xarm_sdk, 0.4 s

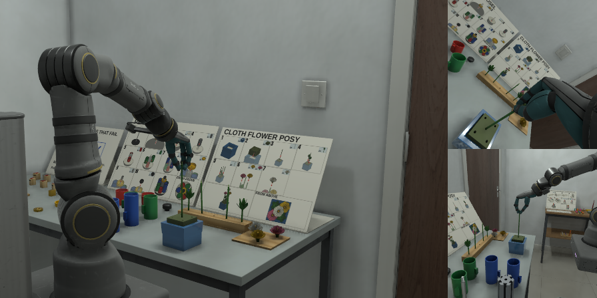R 476 148 218, 17 3 -98, 98 0 17, 0, tips 14 35 103, 13 47 105, 3 45 105. Base. Camera -529 -756 491, 79 59 -16, 61 -80 2
arm.set_servo_cartesian([476.1, 148.2, 218.1, 170.0, -1.6, 90.0])
arm.set_gripper_position(0)
arm.move_thumb(14.0, 35.4, 102.9)
arm.move_index(13.5, 47.5, 105.1)
arm.move_middle(3.3, 45.4, 104.6)
base.move(0.0, 0.0, 0.0)

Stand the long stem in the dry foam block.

arm.set_servo_cartesian([476.6, 147.9, 204.8, 170.0, -1.6, 90.1])
arm.move_thumb(13.6, 36.6, 102.7)
arm.move_index(13.9, 47.9, 105.2)
arm.move_middle(3.5, 43.5, 103.7)
